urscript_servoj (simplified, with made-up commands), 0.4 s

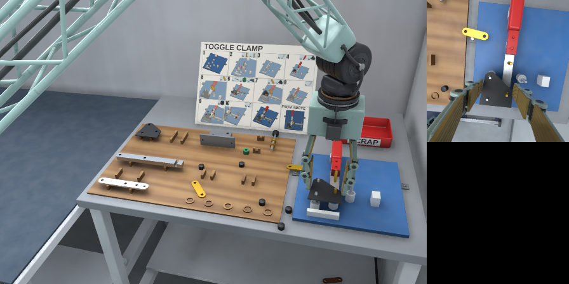R joints 78 52 85 0 44 -44, 212 -874 76, 0 0 -100, -56 -83 0, 77. Torso joints 154. Base. Camera -472 -406 744, 81 -20 -55, -28 -96 -6
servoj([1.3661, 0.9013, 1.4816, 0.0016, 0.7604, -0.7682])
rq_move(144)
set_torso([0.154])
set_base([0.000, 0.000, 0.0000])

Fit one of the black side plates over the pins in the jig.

servoj([1.3659, 0.9111, 1.4833, 0.0010, 0.7487, -0.7675])
rq_move(158)
